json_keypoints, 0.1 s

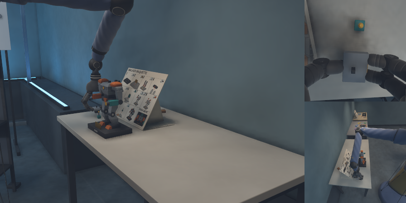R 463 -562 33, -2 3 -100, -56 83 3, 34, tips 0 -29 158, 15 28 160, -15 27 160. Base. Camera -1107 -1105 437, 97 13 -21, 13 -99 0
{"arm": {"points": [465.2, -565.5, 153.3, 478.5, -584.2, 32.5, 448.2, -539.7, 34.3], "thumb": [0.0, -29.1, 158.2], "index": [15.2, 27.5, 159.6], "middle": [-15.2, 27.0, 159.8]}, "base": [0.0, 0.0, 0.000]}

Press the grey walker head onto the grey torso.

{"arm": {"points": [465.1, -565.5, 161.8, 474.1, -578.3, 41.2, 452.0, -545.9, 42.5], "thumb": [0.0, -14.2, 151.1], "index": [15.2, 15.5, 154.8], "middle": [-15.2, 14.0, 154.7]}}
